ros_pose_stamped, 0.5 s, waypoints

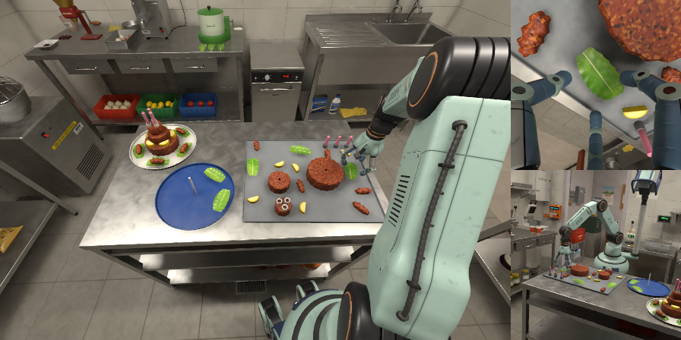R 380 -352 908, 0 0 -100, 100 -10 0, 67, tips 0 -42 147, 36 20 146, -36 21 147. Base. Head -20 52. Camera 45 185 1497, 59 -21 -78, -34 -94 0
pose: {position: {x: 0.3801, y: -0.3515, z: 0.9085}, orientation: {x: -0.740, y: -0.673, z: 0.000, w: 0.003}}
gripper: {position: 0.0669}
thumb: {thumb_x: 0.0000, thumb_y: -0.0415, thumb_z: 0.1466}
index: {index_x: 0.0359, index_y: 0.0205, index_z: 0.1464}
middle: {middle_x: -0.0361, middle_y: 0.0206, middle_z: 0.1468}
base: {forward: 0.0000, left: 0.0000, turn_left: 0.000}
head: {pan: -0.342, tilt: 0.899}

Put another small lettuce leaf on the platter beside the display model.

pose: {position: {x: 0.3807, y: -0.3523, z: 0.8779}, orientation: {x: -0.743, y: -0.669, z: -0.002, w: 0.000}}
gripper: {position: 0.0781}
thumb: {thumb_x: 0.0000, thumb_y: -0.0465, thumb_z: 0.1466}
index: {index_x: 0.0409, index_y: 0.0235, index_z: 0.1464}
middle: {middle_x: -0.0411, middle_y: 0.0236, middle_z: 0.1468}
base: {forward: -0.0001, left: 0.0002, turn_left: 0.000}
